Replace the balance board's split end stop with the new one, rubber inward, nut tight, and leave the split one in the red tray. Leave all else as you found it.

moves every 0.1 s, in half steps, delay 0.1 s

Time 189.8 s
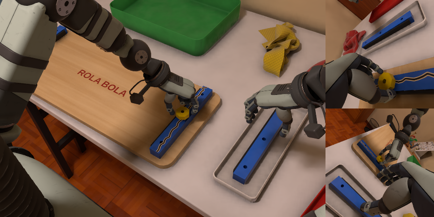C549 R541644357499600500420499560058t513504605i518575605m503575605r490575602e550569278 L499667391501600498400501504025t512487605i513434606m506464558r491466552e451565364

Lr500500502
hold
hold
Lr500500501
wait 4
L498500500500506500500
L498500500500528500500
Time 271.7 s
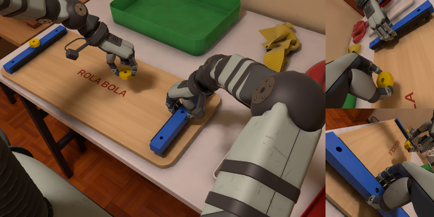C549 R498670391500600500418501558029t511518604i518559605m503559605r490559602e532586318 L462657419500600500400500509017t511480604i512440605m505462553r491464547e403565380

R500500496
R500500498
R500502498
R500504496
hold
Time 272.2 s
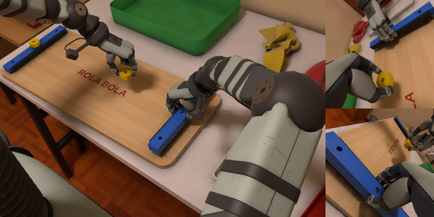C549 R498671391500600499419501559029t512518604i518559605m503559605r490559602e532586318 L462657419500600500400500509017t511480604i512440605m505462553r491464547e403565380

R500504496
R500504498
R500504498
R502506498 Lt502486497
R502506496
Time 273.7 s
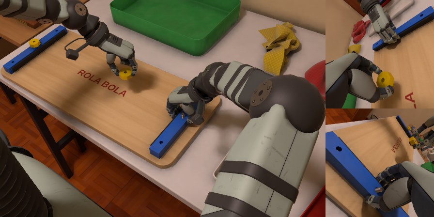C549 R498675391500600499419501559029t512517604i518559605m503559605r490559602e532589320 L462657419500600500400500509017t512480604i512440605m505462553r491464547e403565380

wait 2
Rt502523493i499487496m500493498r500496499
R502498496t500502500i500499500m500499500r500499500
Rt500499500i500501500m500501500r500501500
hold
Rt500500499i500501500m500501500r500501500
Ri500501500m500501500r500501500
Rt500496500i500504500m500504500r500505500
R500500498t500493500i500508500m500509500r500508500
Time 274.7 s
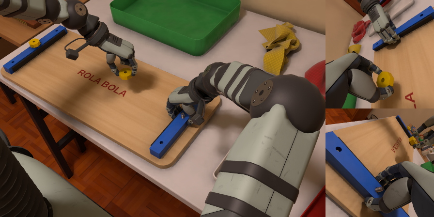C549 R498675391500600499419501559034t512515604i518562606m503562606r490561603e532588319 L462657419500600500400500509017t512480604i512440605m505462553r491464547e403565380

Rt500492500i500510499m500511499r500511499
Rt500493500i500509500
Rt500497500i500504500m500504500r500504500
hold
Rm500499500
Rm500499500
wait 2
R500478498
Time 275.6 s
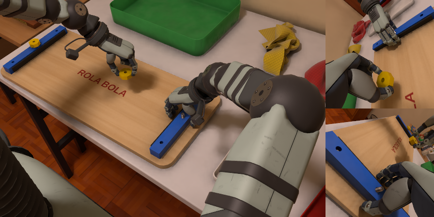C549 R498675391500600499419501559053t512506604i518572605m503572605r490572602e532589319 L462657419500600500400500509017t512480604i512440605m505462553r491464547e403565380

R500458498
R502444496
R506436492
R522436480
R542444464502502502500
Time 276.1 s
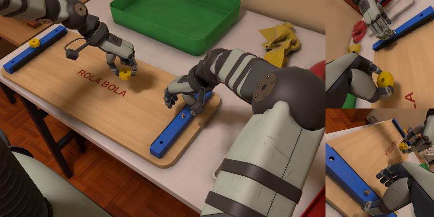C549 R499664391500600500419501559053t512506604i518572605m503572605r490572602e532582316 L462657419500600500400500509017t512480604i512440605m505462553r491464547e403565380

R556452454
R562458448
R560466450
R558470454 L502498496
R556474454 L512498488500498500500
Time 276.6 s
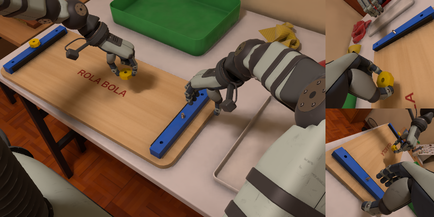C549 R513651379500600501420499560053t512506604i518572605m503572605r490572602e540572301 L462657419500600500400500509017t512480604i512440605m505462553r491464547e403565380

R558476454 L526498476500494500500
R560478452e526494452 L544498464502492500500
R562480450 L556500454502490500500
R564484448 L558500452500490500500
R564488452 L556500452500490500500
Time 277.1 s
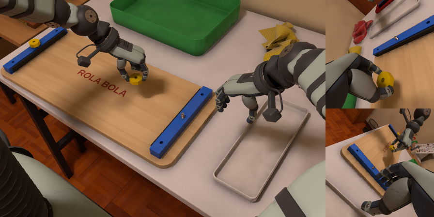C549 R529645367499600501420499560053t512506604i518572605m503572605r490572602e547568287 L471657412500600500400500503017t512480604i512440605m505462553r491464547e408563378

R552494460 L554500454500490500500
R536498470 L552500456500492500500
R518498484 L552502458500492500500
L552506462500492500500
L552512462500492498500
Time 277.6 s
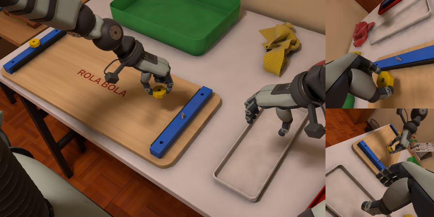C549 R541643357499600501420499560053t512506604i518572605m503572605r490572602e549568279 L486658400500600500400500494017t512480604i512440605m505462553r491464547e419560375

L550516464500492498500
L538518472502494500500
L526518480502496500500
L512510488
hold
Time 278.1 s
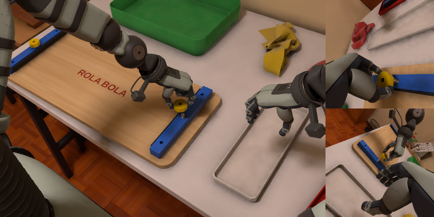C549 R541643357499600500420499560053t512506604i518572605m503572605r490572602e549568279 L498663391500600501401500488017t512480604i512440605m505462553r491464547e431561373

hold
hold
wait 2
L496500500
hold
hold
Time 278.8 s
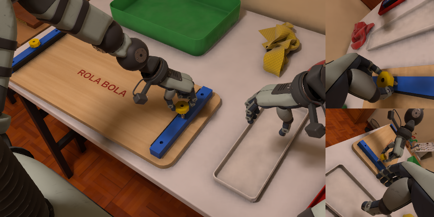C549 R541643357500600500420499560053t512506604i518572605m503572605r490572602e549568279 L498663391500600501401500488017t512480604i512440605m505462553r491464547e431561373

hold
L500500498500498498500
L502502498500498496500
L500504496500500496500
L498506498
L498508498
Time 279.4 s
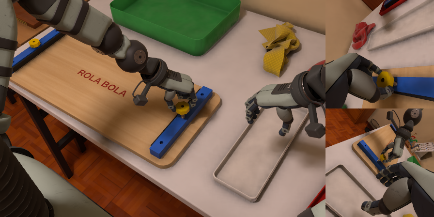C549 R541643357500600500420499560053t512506604i518572605m503572605r490572602e549568279 L499664391502600500401502487017t512480604i512440605m505462553r491464547e431562374

L500506498
L500504498
L500504500
L498504500
L498504498
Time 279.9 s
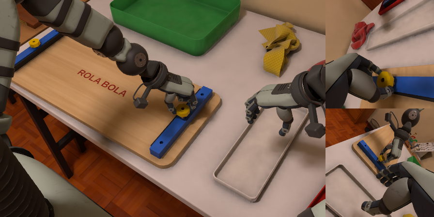C549 R541643357500600500420499560053t512506604i518572605m503572605r490572602e549568279 L499666391502600500401502487017t512480604i512440605m505462553r491464547e432563375

hold
L500502498
L498504498
L498504498
L498504500
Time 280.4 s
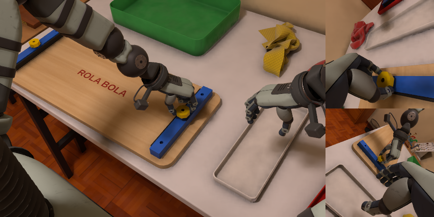C549 R541643357500600500420499560053t512506604i518572605m503572605r490572602e549568279 L499667391502600501401502487017t512481604i512440605m505462553r491464547e432564375

L498504500
L498502498
L500502498
L500502498
L500504498
